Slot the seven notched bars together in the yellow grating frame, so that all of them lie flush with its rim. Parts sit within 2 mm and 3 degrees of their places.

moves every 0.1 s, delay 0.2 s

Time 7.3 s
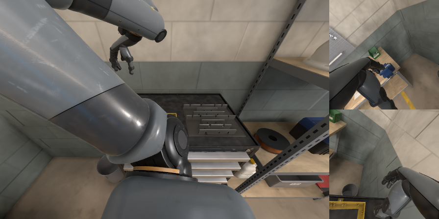C539 R458541372495600503415494552057t517509624i527583625m506583625r487540566e456486277 L388524250500600500599500489096t517513622i529394623m506393625r482393621e422511165 E415539

R563529521504535501500t500509500i499487500m500488500e495505522
R566530517504533501500t500510500m500489500e497504527
R568532513504531500500t500511500i499493500m500494500e500504532
R568533507504526499500t500502499i500497499m500498499
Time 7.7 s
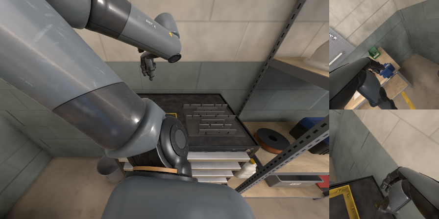C539 R483552382494599510453488587029t517521624i525567625m506567625r487540566e453488286 L388524250500600500599500489096t517513622i529394623m506393625r482393621e422511165 E415539

R566533501503520499500t501511497i499492498m500493498r500500499
R565533495502514499500t500503500i500499500m500499500r500500501
R563532490501508499500t500507498i500497499m500498499r500500499
R560531485t499496501i500503501m500502501r500500501
